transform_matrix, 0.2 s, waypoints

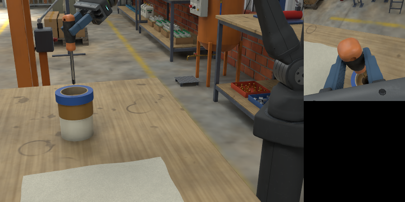R 600 -512 327, 82 -22 -52, -26 -97 0, 33. Camera 1372 234 515, -79 -49 -36, -52 85 0
matrix: 0.505 -0.255 0.824 0.600 -0.137 -0.967 -0.216 -0.512 0.852 -0.004 -0.524 0.327; gripper: 0.033

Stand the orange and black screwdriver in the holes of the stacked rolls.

matrix: 0.505 -0.255 0.824 0.599 -0.137 -0.967 -0.215 -0.512 0.852 -0.004 -0.524 0.327; gripper: 0.023
